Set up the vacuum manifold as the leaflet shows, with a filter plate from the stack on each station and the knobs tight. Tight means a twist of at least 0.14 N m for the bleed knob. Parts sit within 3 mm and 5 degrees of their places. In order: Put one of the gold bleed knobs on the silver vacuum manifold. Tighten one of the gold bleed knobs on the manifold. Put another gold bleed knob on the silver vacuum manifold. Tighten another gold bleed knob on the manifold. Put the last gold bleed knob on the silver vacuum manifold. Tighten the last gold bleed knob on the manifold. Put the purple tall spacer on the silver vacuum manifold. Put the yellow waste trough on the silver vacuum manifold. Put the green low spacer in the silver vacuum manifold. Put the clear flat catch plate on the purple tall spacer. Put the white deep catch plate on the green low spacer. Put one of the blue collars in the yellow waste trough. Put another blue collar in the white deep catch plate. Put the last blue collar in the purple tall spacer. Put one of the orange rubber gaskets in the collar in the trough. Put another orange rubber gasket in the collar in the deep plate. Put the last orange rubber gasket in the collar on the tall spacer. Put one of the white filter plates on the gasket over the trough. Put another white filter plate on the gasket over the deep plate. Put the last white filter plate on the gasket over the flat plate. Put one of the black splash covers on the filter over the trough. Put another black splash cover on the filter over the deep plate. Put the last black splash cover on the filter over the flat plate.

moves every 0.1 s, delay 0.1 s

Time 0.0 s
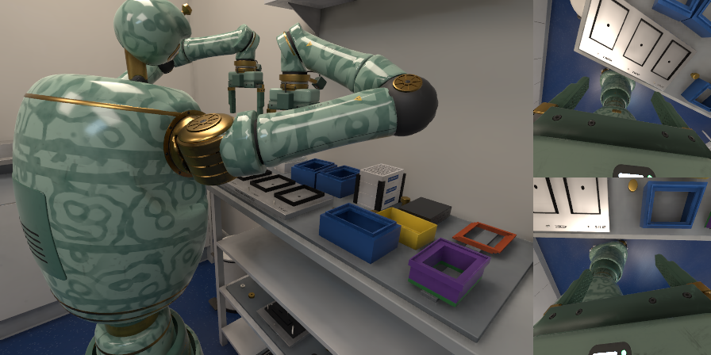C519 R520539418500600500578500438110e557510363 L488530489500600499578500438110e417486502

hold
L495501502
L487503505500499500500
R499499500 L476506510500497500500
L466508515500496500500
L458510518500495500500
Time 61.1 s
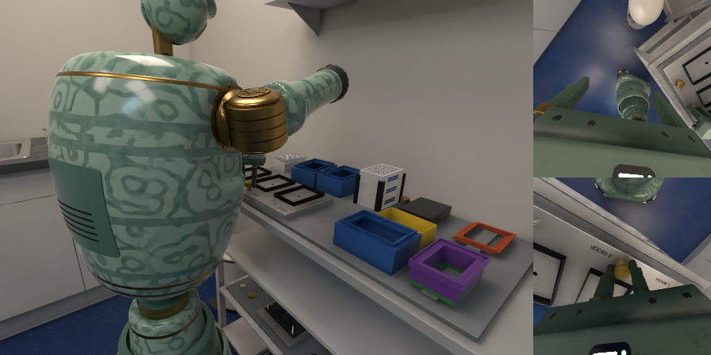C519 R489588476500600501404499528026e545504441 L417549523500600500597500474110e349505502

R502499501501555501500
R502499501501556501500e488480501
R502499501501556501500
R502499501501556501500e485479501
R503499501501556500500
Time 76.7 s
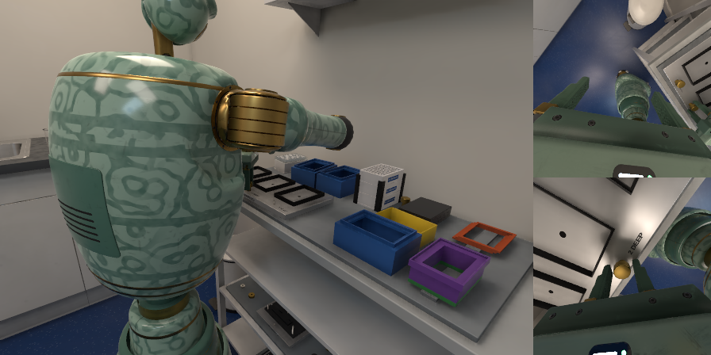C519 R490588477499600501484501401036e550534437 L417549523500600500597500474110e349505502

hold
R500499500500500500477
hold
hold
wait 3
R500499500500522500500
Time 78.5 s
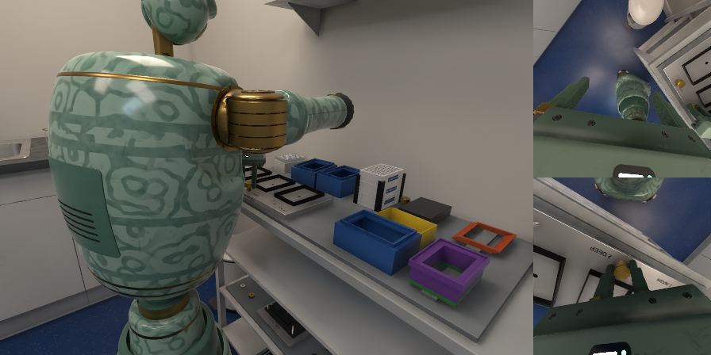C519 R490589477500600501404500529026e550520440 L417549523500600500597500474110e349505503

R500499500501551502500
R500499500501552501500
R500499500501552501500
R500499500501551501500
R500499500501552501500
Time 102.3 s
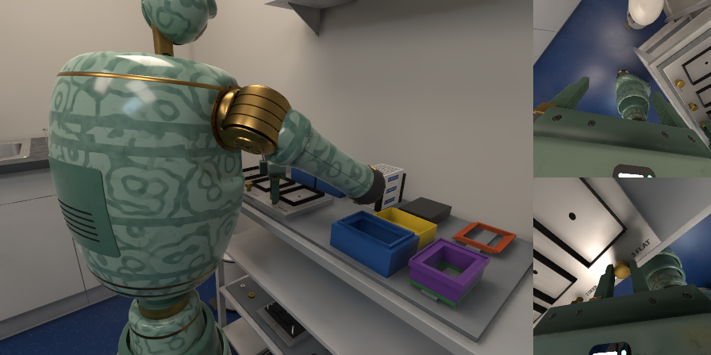C519 R511588449501600501512501401026e562559405 L418549523500600500597500474110e349505503

Re512476503
Re512474503
Re512472504
Re508479503
hold
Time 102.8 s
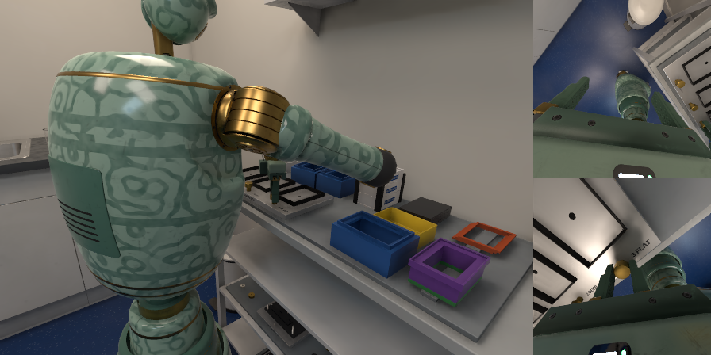C519 R511588449500600501512501401026e568547407 L418549523500600500597500474110e349505503

hold
hold
R501499500501523500500
R501499500501546500500
R501499500501555500500
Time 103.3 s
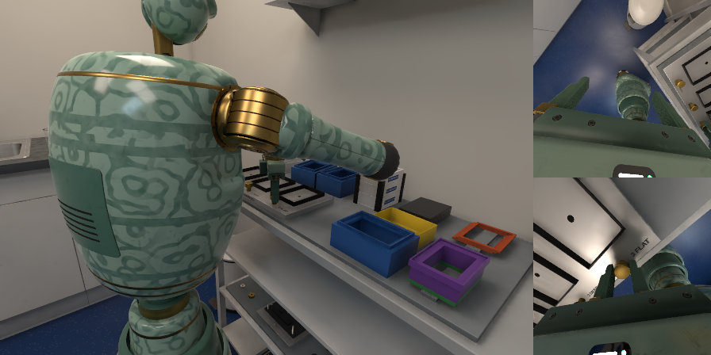C519 R511588449500600501498501400026e569544407 L417549523500600500597500474110e349505503

R501499500501555500500
R501499500501555500500
R501499500501555500500
R501499500501555500500
R501499500501554500500
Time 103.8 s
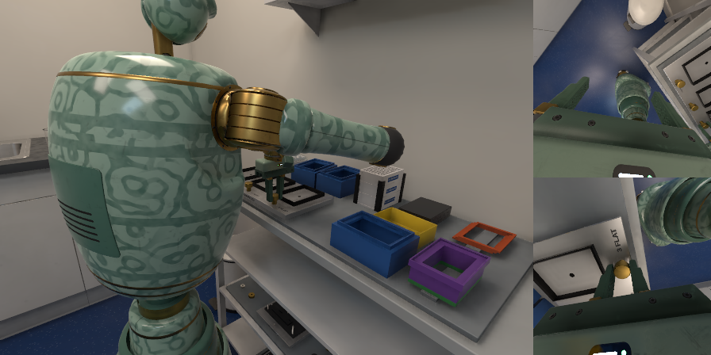C519 R511588449500600501413500451026e571536409 L417549523500600500597500474110e349505503

R501499500501554500500
R501499501501555500500e501491503
R501499501501556500500
R501499501501555500500
R502499500501555500500
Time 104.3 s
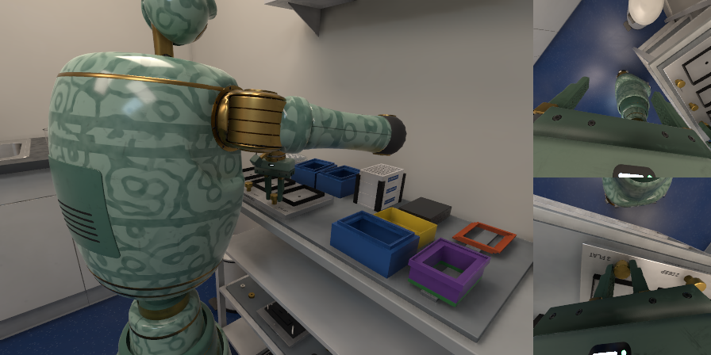C519 R511588449500600501414500551026e572530410 L417549523500600500597500474110e349505503

R502499500501555501500
R502499501502555501500
R502499501502555500500
R502499501502556500500
R502500500502555500500
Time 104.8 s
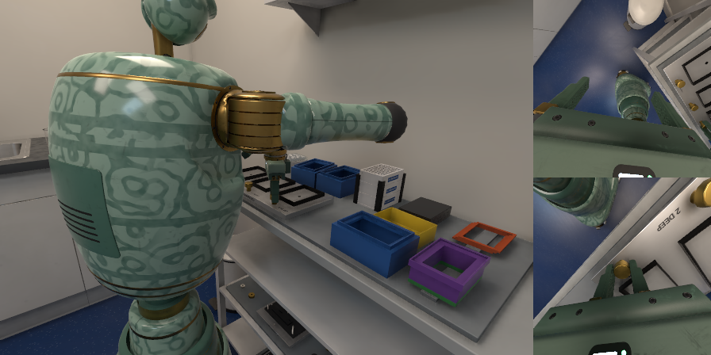C519 R511588449500600500501500600026e572523412 L417549523500600500597500474110e349505503

R502500500502554500500e500491500
R502500500501555499500
R502500500501555499500
R502500500501556499500
R502500500501555499500e499493502
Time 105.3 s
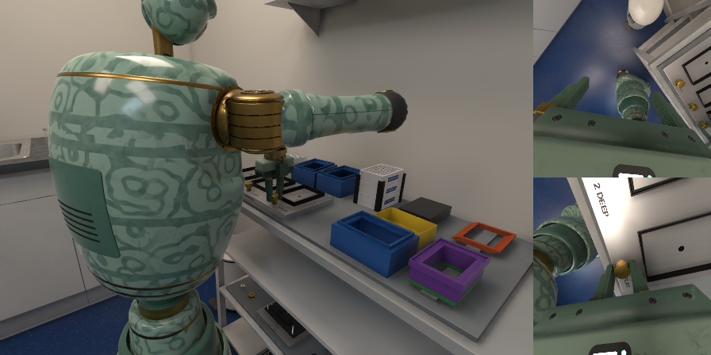C519 R511588449500600500587500549026e571517413 L417549523500600500597500474110e349505503

R502500500501555500500
R502500500501555500500
R502500500501555500500
R502500500501555500500
R502500500501556500500
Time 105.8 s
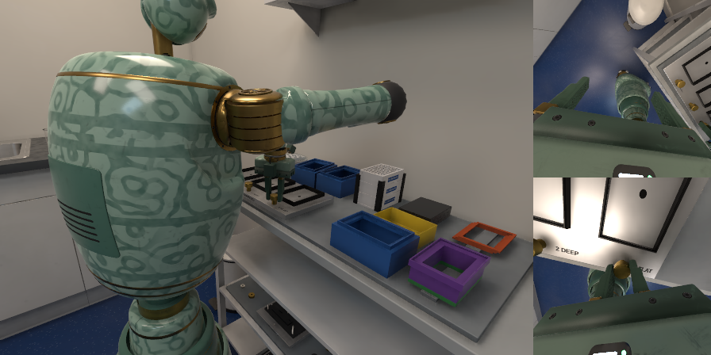C519 R511588449500600501586500449026e570512414 L417549523500600500597500474110e349505503

R502500500502556500500
R502500501502551500500
R503499501501531500500e498488501
R503499501501511500500
hold
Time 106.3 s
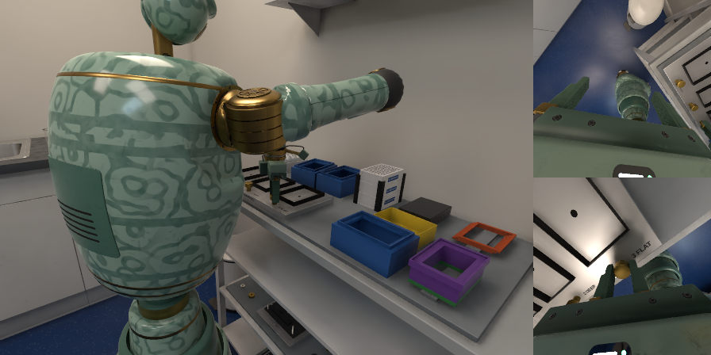C519 R511588449500600500514500401026e568506416 L417549523500600500597500474110e349505503

hold
R501500500500500500500
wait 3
R500500500
hold
hold
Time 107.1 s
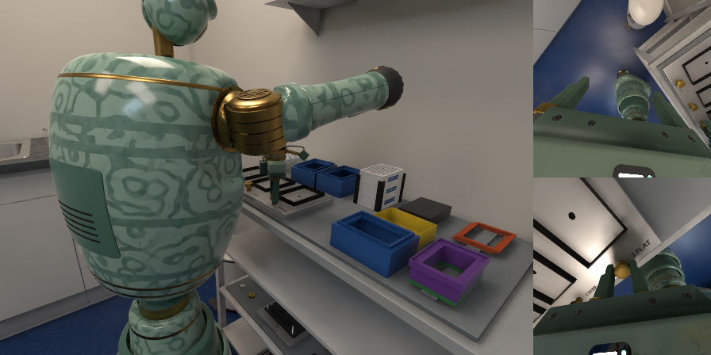C519 R511588449500600500512500401026e568505416 L418549523500600500597500474110e349505503

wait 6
R500500500500500500510
hold
hold
hold
R500499500501489499500
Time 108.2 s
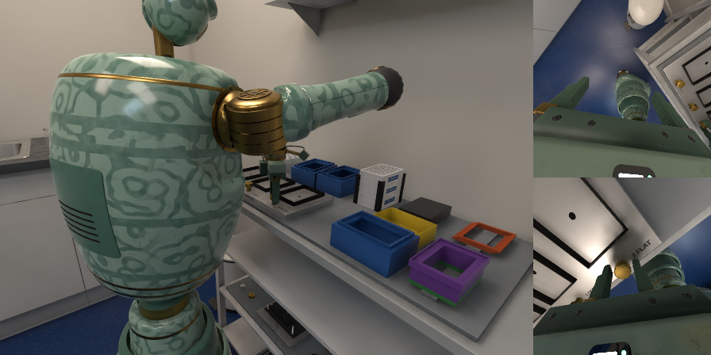C519 R511588449500600500512500401036e568505416 L418549523500600500597500474110e349505503

R501499500501467499500
R502500500500451499500
R501500500500446499500
R500499500499446499500
R500500499499445499500
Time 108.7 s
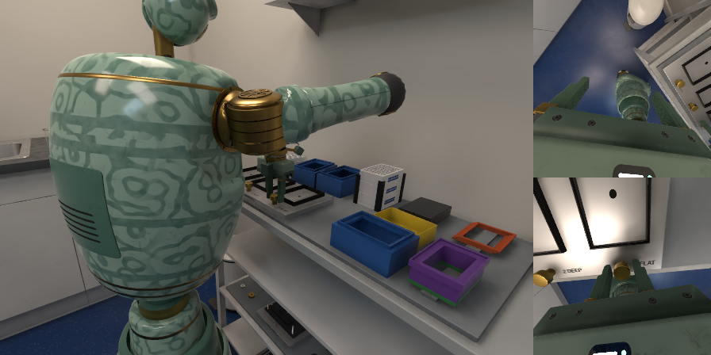C519 R511588449501600501576500435036e569508415 L418549523500600500597500474110e349505503

R499500499499446500500e503515496
R500500500499445500500
R500500500499445499500
R500500499499445499500
R499499499500445499500
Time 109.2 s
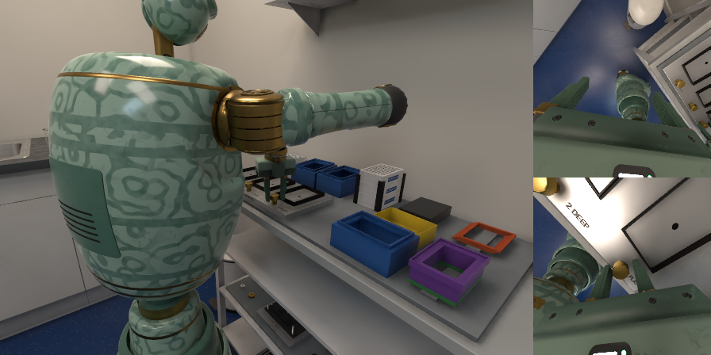C519 R511588449501600501594499534036e571515413 L418549523500600500597500474110e349505503

R500500500500445499500
R500500500499444499500
R499500500499446500500
R500500500499446500500e501514497
R500500499500445499500
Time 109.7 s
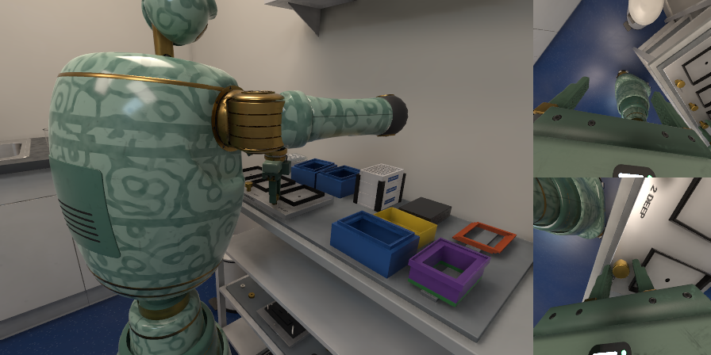C519 R511588449500600501518499598036e572520412 L417549523500600500597500474110e349505503

R500499499500446499500
R500499500500445499500
R499500500499446499500
R500500500499445499500
R500500499499445500500
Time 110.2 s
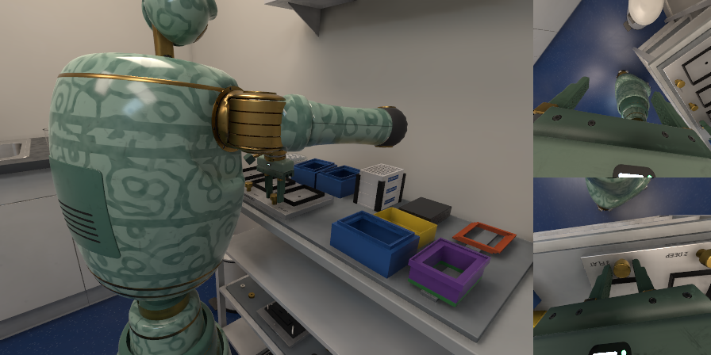C519 R511588449501600501424500565036e572526411 L418549523500600500597500474110e349505503

R500500499500445500500e500514495
R500500500500446499500
R499500500500446499500
R499500500499445500500
R500499499499446500500e498514497
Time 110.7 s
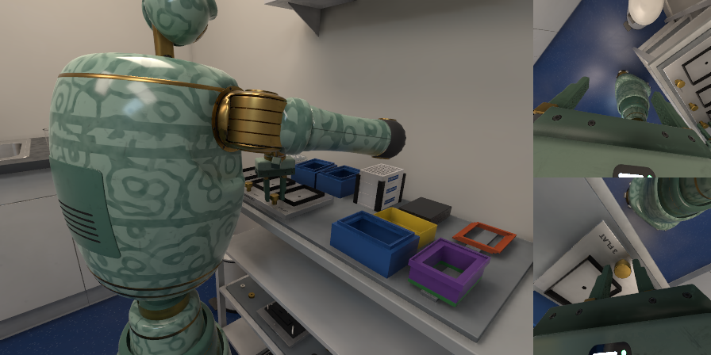C519 R511588449500600501406501466036e571533410 L418549523500600500597500474110e349505503

R500499499500446499500
R500500500500446499500
R499500500499445500500
R499500499499445500500
R500500499500456499500e495519497
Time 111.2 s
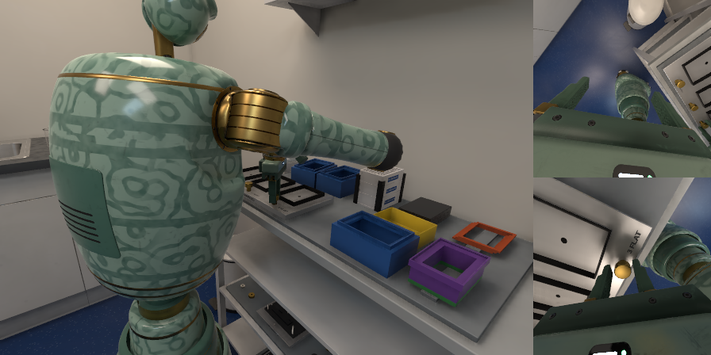C519 R511588449500600501482501402036e570540409 L417549523500600500597500474110e349505503

R500500500500478499500
R500500500500494500500
hold
hold
R499500499500501500495
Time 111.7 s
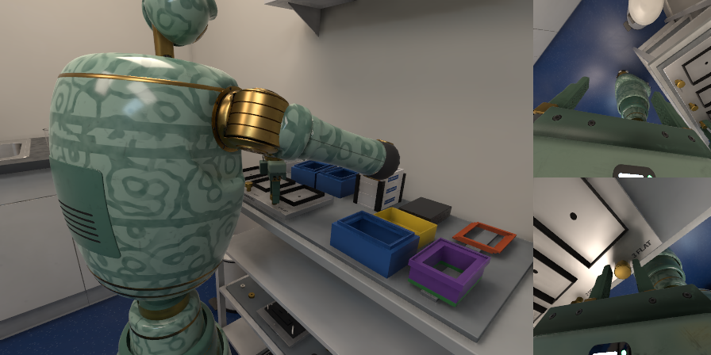C519 R511588449500600501513501401036e569545408 L418549523500600500597500474110e349505503

hold
hold
hold
R500499499500500500482
hold
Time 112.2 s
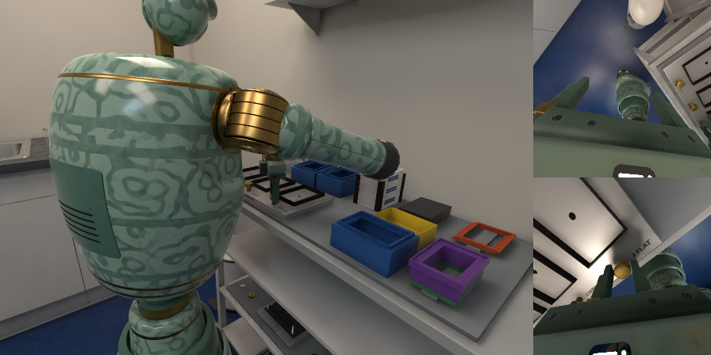C519 R511588449500600501512501401027e569545408 L418549523500600500597500474110e349505503

hold
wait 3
R500499499500523500500
R500499500500546500500
R500499500501555501500
R500500500501555501500
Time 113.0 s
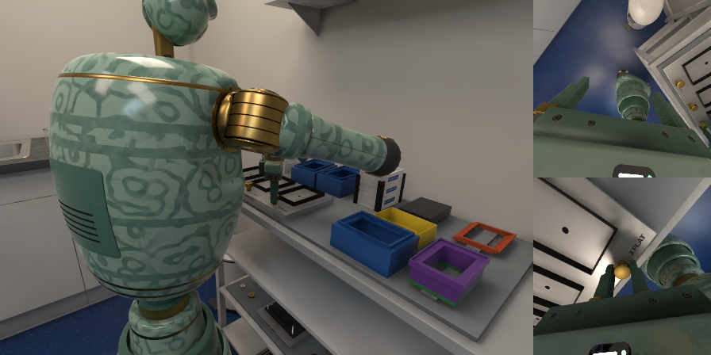C519 R511588449501600501478501402026e570542408 L418549523500600500597500474110e349505503

R500500500501555500500
R500500500501555500500
R500500500501555500500e502491501
R500500500501554500500
R501500500501554500500
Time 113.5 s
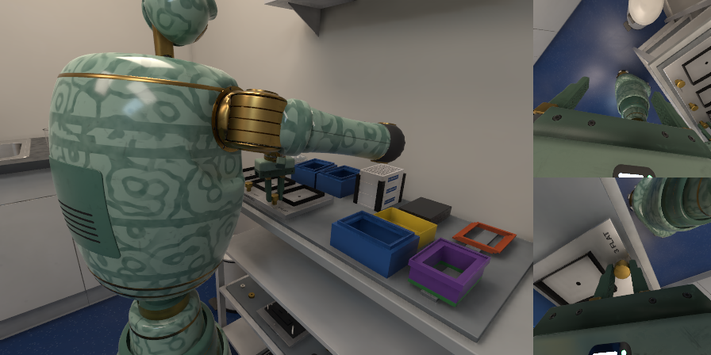C519 R511588449500600501404501471026e571535409 L418549523500600500597500474110e349505503

R501500500501555500500
R501500500501555500500
R501500500501554501500
R501500500501555501500
R501500500501555501500
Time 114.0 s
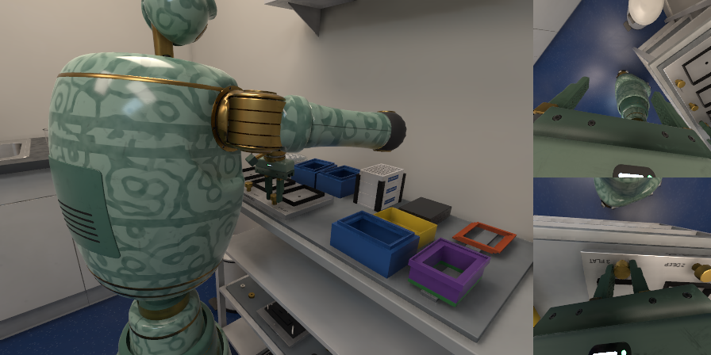C519 R511588449501600501426500567026e572528411 L417549523500600500597500474110e349505503

R501500500502555501500
R501500500502555500500
R501500500502556500500e500492501
R501500500502555500500
R501499500502555500500
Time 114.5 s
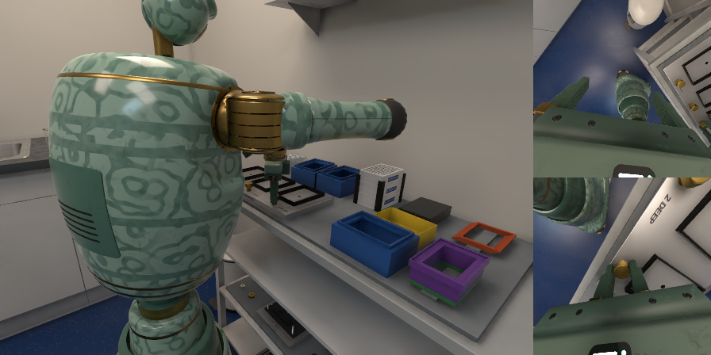C519 R511588449500600500522500598026e572522412 L417549523500600500597500474110e349505503

R501499500502554500500
R501500500501554500500
R501500500501555500500
R501500500501555500500
R501500500501555500500
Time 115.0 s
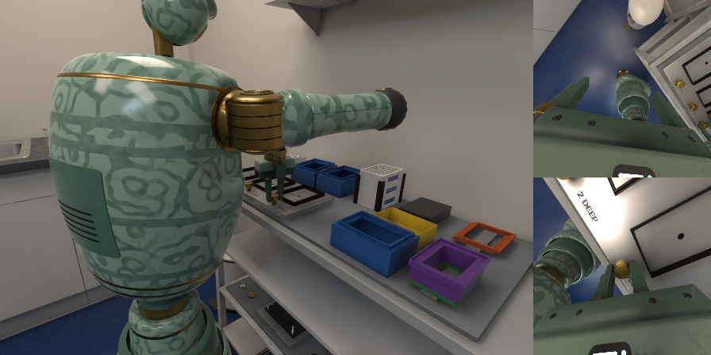C519 R511588449500600501595500530026e571516413 L417549523500600500597500474110e349505503

R501500500501554500500e500491501
R502500500501554500500
R501500500501555500500
R501500500501555500500
R501500500502555500500
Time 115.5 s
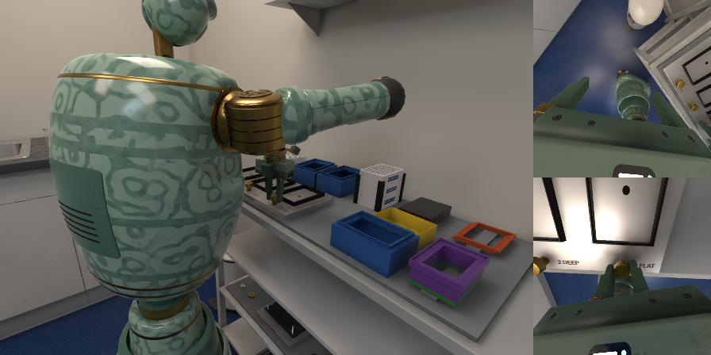C519 R511588449501600500573500432026e570510415 L417549523500600500597500474110e349505503

R501500500502551500500
R502500500502532501500e497488500
hold
hold
R502499500501500499500
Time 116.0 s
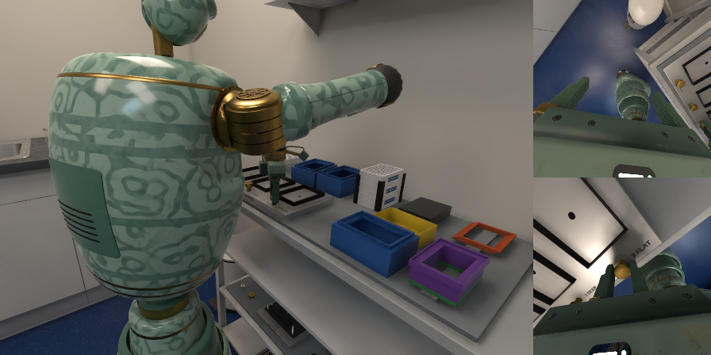C519 R511588449500600500512500401026e568504416 L417549523500600500597500474110e349505503

hold
hold
R500500499500500500500
hold
hold
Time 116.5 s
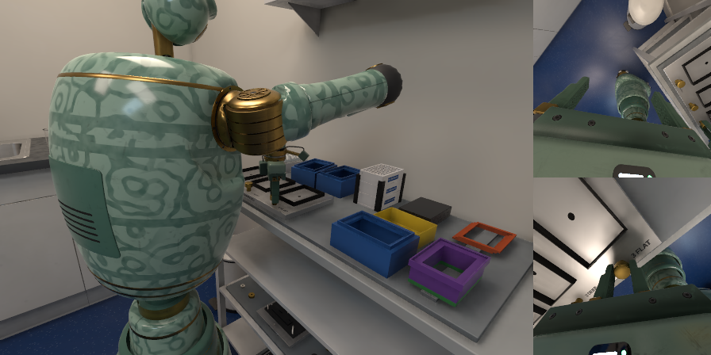C519 R511588449500600500511500401026e568504416 L417549523500600500597500474110e349505503

hold
R500500499500500500500
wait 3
R500500499500500500510
hold
hold
R500499500
hold
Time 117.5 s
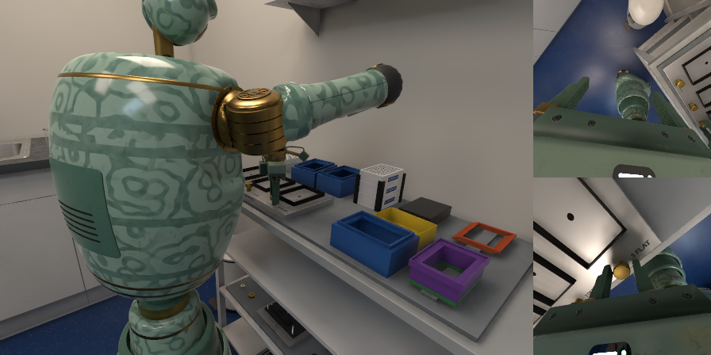C519 R511588448500600500511500401036e568504416 L418549523500600500597500474110e349505503

R500499500501484499500
R501500500501461499500
R501500500500449499500
R501499500499446499500
R500500500499445499500
